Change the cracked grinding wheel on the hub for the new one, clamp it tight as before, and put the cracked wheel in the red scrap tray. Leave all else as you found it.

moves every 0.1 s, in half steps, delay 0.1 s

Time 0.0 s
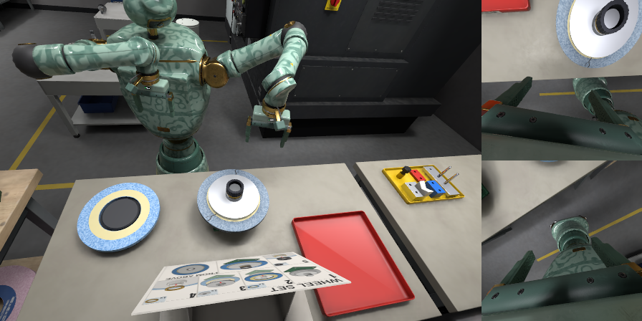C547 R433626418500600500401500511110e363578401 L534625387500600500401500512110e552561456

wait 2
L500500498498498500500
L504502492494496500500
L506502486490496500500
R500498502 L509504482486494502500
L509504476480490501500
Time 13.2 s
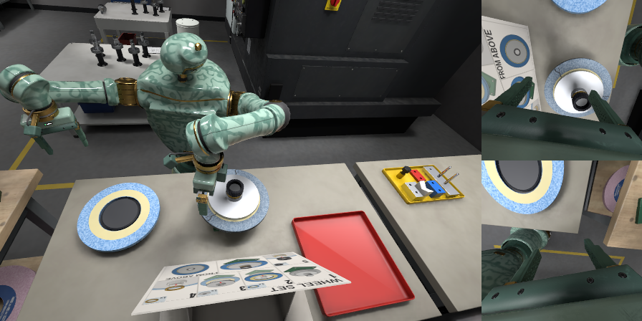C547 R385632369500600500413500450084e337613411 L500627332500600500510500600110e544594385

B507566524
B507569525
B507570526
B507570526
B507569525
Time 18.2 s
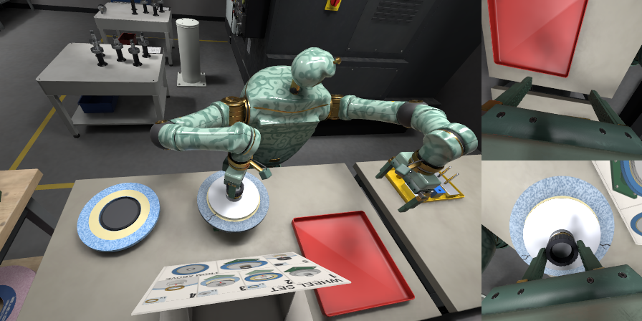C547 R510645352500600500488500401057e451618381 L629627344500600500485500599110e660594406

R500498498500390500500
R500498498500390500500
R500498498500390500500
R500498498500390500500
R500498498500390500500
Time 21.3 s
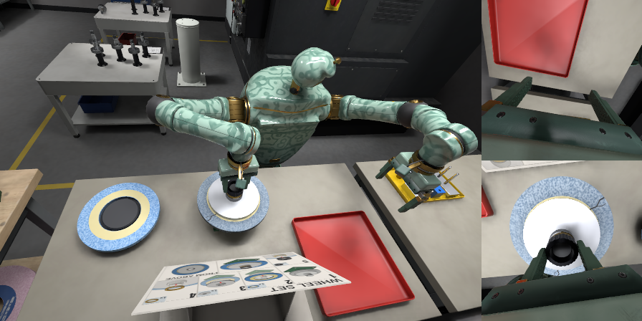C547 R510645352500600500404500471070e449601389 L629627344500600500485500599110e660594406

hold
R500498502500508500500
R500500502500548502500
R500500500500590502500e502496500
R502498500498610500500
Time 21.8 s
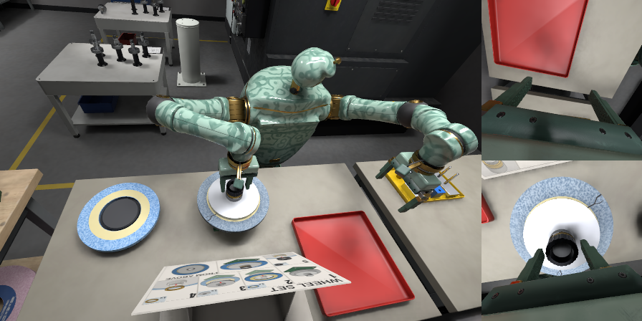C547 R510645352499600500400499496070e450601388 L629627344500600500485500599110e660594406

R500498502498614500500
R500500502500612500500
R500500502500612500500
R500498502500614500500
R500498502498614500500
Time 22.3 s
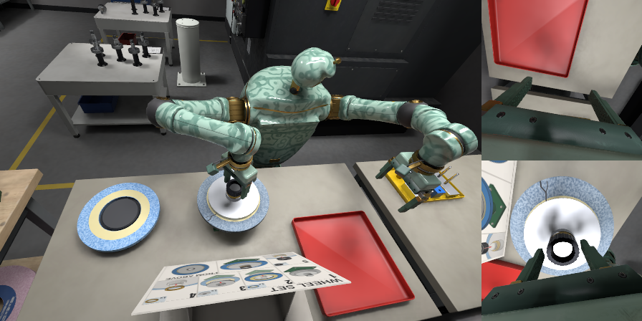C547 R511645352500600500449500586070e450603387 L629627343500600500485500599110e660594406

R500500502498612500500
R500500502500612500500
R500498500500612500500
R500500500500614500500e500504498
R500500502500614502500
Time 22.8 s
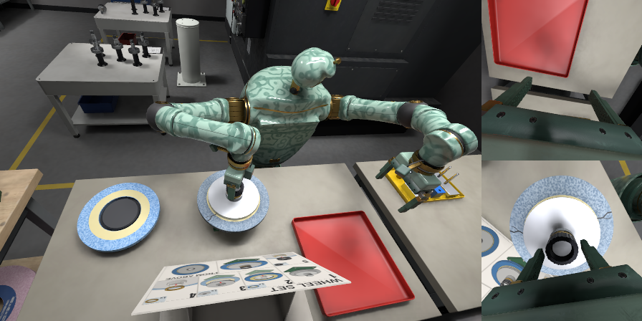C547 R511645351500600500551500586070e449606386 L629627344500600500485500599110e660594406

R500498502500612502500
R500498502498612500500
R500500500498612500500
R500500502500612500500
R500498502500614502500
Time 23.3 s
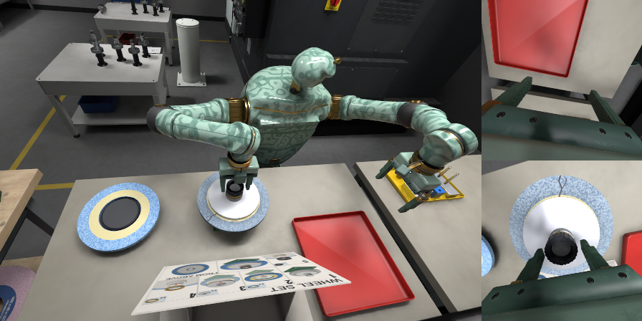C547 R511645352501600500600499497070e449609385 L629627344500600500485500599110e660594406

R500498500500614502500
R500500502500612500500
R500500502500612500500e500506498
R500500502500612500500
R500498502500612502500
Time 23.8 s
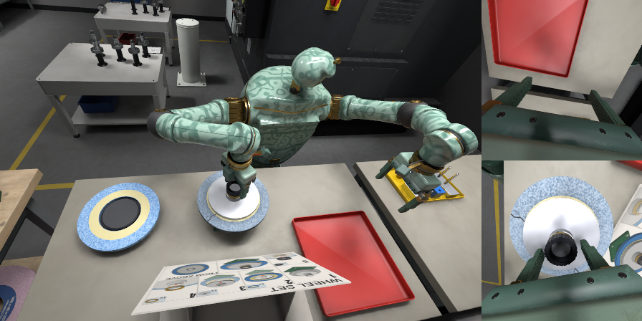C547 R510645352500600500544500410070e449611384 L629627344500600500485500599110e660594406

R500500502500614502500
R500498500498614500500
R500498502500612500500
R500500502500612500500
R500500500500610500500
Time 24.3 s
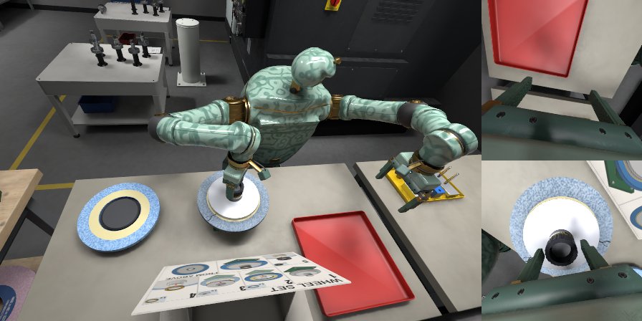C547 R510645352500600500443500418070e450615382 L629627344500600500485500599110e660594406

R500500500500590500500
R500498502500568502500e506524488
R500498502500560502500
R502500502500552500460
R502500502500530498460
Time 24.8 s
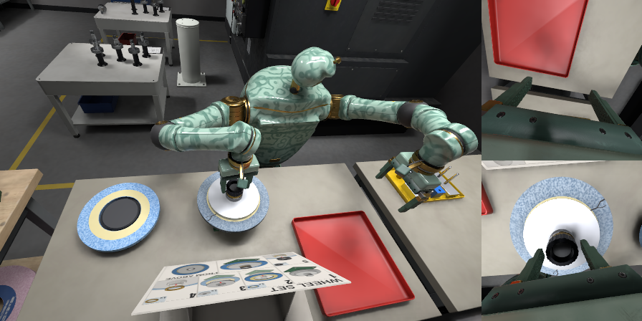C547 R510644352499600500402499479070e452623378 L629627344500600500485500599110e660594406

R500500502500508498460
R502500502500500500490
R502500502500484500490
R502500502500440500490e496482506
R500500502500402500500
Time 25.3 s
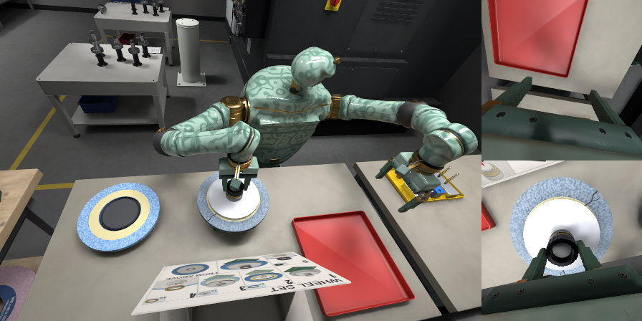C547 R510645351500600500402500478057e452623379 L629627344500600500485500599110e660594406

R500500502500388500500
R500500502500386500500
R500500502500386500500
R498500500500388500500
R498500500500388500500
